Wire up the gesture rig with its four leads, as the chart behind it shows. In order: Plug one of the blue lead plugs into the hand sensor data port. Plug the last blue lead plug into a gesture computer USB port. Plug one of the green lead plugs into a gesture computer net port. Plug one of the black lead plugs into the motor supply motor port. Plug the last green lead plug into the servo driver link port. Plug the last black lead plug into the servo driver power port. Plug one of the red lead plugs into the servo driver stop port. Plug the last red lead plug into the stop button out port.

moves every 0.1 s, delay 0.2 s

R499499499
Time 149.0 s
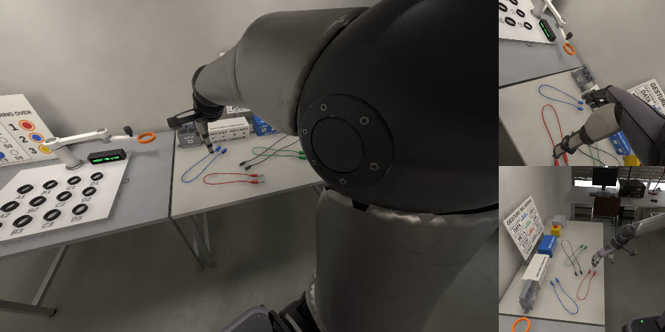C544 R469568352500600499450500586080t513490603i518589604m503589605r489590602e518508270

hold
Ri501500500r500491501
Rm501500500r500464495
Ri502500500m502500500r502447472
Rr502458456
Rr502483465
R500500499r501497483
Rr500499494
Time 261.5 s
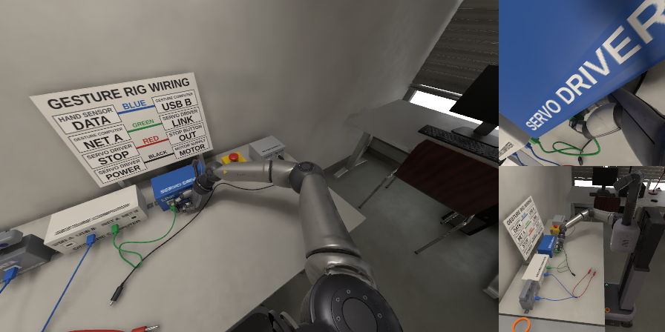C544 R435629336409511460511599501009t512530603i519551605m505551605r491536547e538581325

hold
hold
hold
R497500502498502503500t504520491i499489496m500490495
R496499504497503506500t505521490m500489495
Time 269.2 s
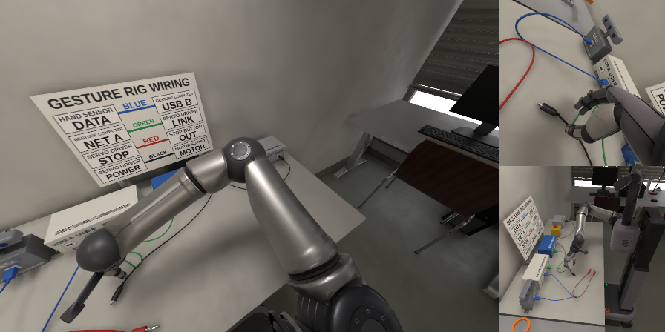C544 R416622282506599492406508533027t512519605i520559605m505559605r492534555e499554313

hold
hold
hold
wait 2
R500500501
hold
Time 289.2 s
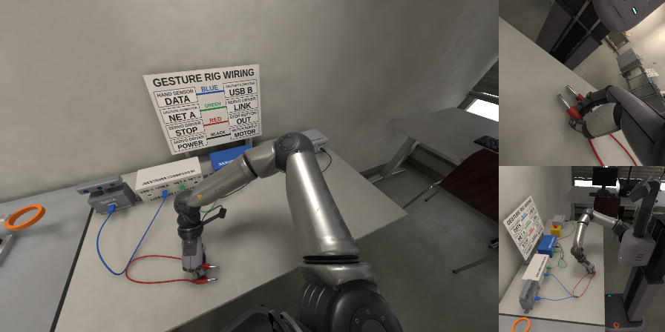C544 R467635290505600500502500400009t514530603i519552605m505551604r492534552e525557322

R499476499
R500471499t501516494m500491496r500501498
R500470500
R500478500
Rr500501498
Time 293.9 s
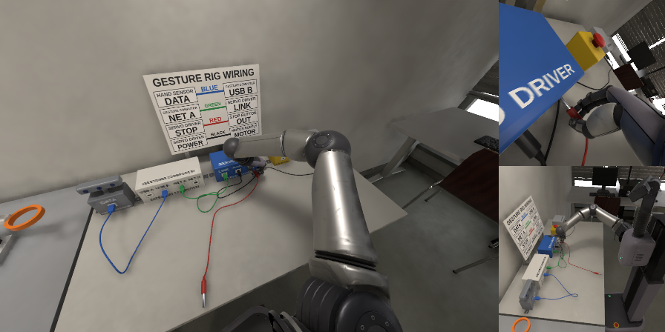C544 R509627375499600500591501542009t513530604i519552605m505551604r492536547e543555321

R497497500
R498498502
R498499503
R498500505
hold
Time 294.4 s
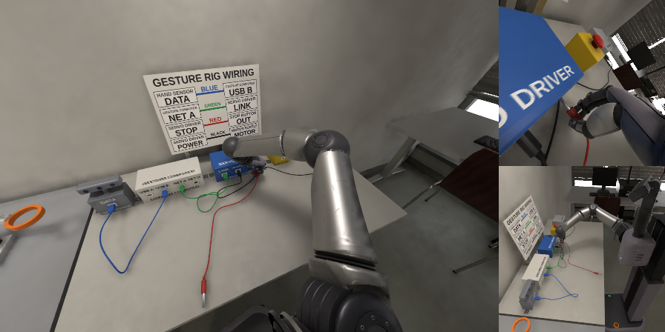C544 R509626375499600500591501542009t512530604i519552605m505550604r492536547e542555322

hold
hold
R498499502
hold
hold
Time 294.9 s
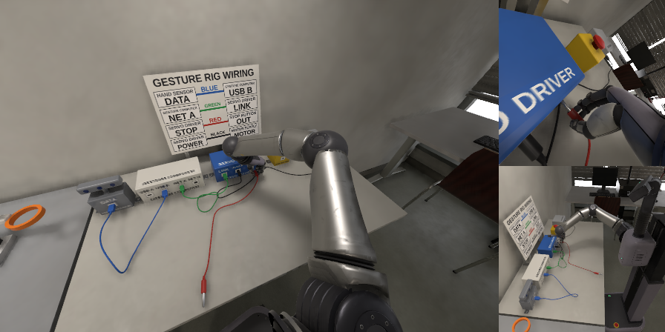C544 R509626376499600500591501542009t510530604i519552605m505550604r492536547e541556322

R500500496t504517493m500491496
R502500490
R505500483
R508498477
R510495472
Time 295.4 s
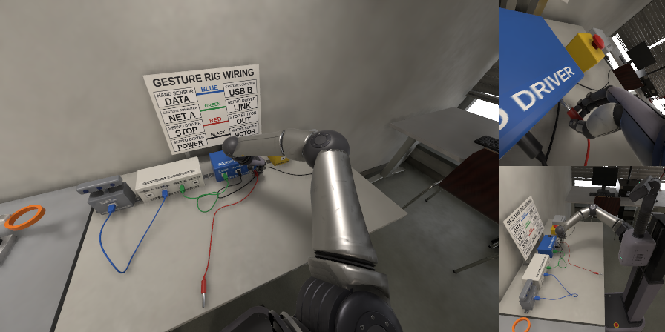C544 R509626375499600500591501542009t512530604i519552605m505550604r492536547e542555321

R510494472e522497494
R507496479
hold
hold
hold
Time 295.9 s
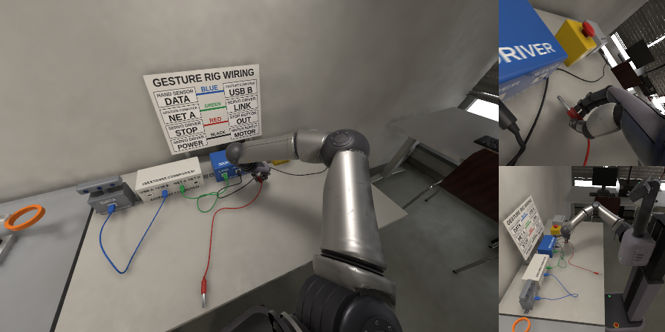C544 R512625365499600500591501542009t512530603i519552605m505550604r492536547e551553319

hold
R496502509501501500500
R492505518
R489506524502501501500
R489504523
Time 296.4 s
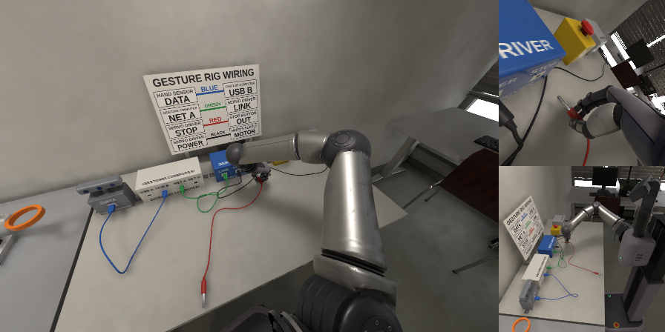C544 R512626366499600500591501542009t512530603i519552605m505550604r492536547e551553319

R491501517
R494499510
R497499506
R498499504
R500499503
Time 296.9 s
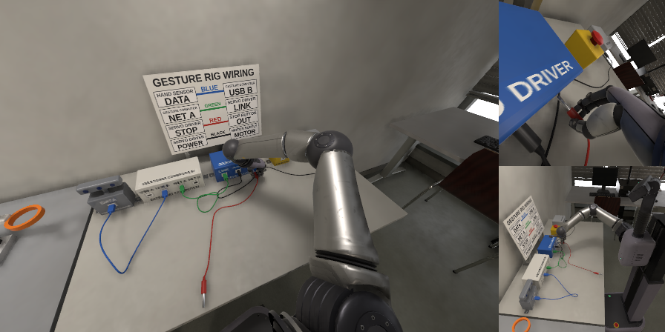C544 R509627374498600502591501541009t512530603i519552605m505550604r492536547e544555321

R500500502
R500499500
R499498499
R498497499
R498497500
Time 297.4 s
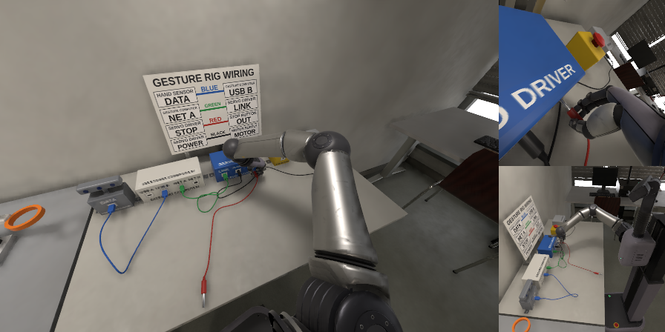C544 R509627375498600502591501541009t512530603i519552605m505550604r492536547e543556321

hold
R499499502t503516494
R499499504
R498499505
R498499505
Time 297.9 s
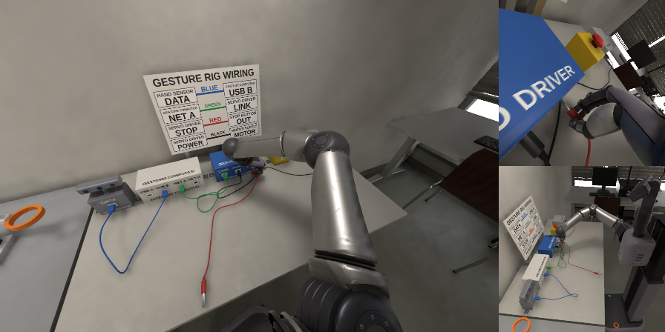C544 R508627375498600502591501541009t512530604i519552605m505550604r492536547e542556322

Rt505517493
R498500503501500500500
hold
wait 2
R500501498
R503501492
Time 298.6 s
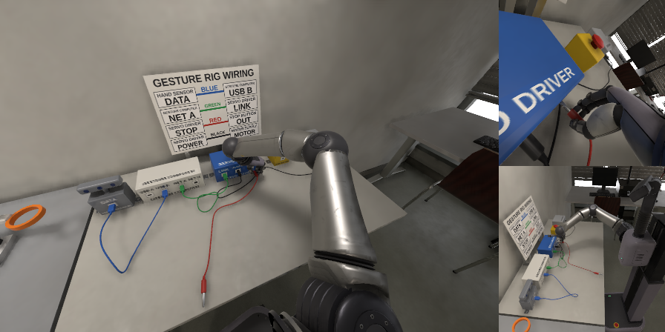C544 R508627376499600502591501541009t511530603i519552605m505550604r492536547e542556322

R506499484
R508496477
R509492471
R508490471
R506492479
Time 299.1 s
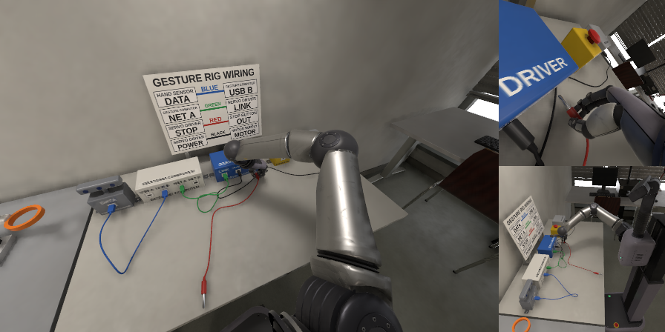C544 R510626371498600502591500541009t514530603i519553605m505550604r492536547e546555320

R503495488
hold
hold
hold
R494502509499498500500
R490504518498496499500
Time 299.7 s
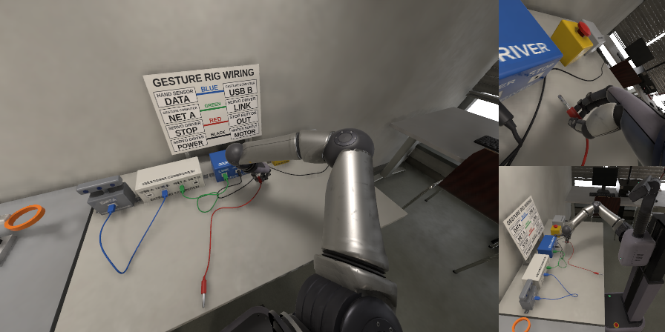C544 R512624364498600502591501541009t514530603i519553605m505550604r492536547e551552318

R488505523498496499500
R489504522499497499500
R492502516t501516493
R496500510500499500500
R497500506
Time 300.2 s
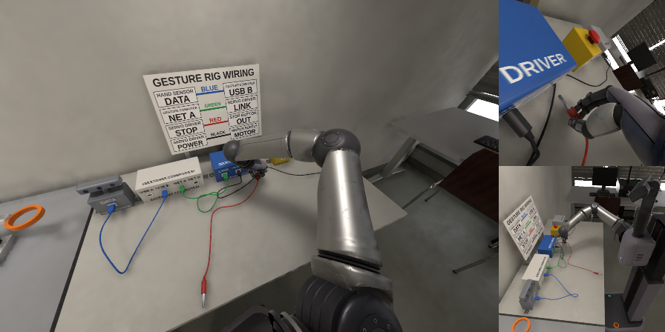C544 R509626371499600500590501544009t514530603i519553605m505550604r492536547e546554320

R498500504
hold
R500500501
R500499500
R499498500
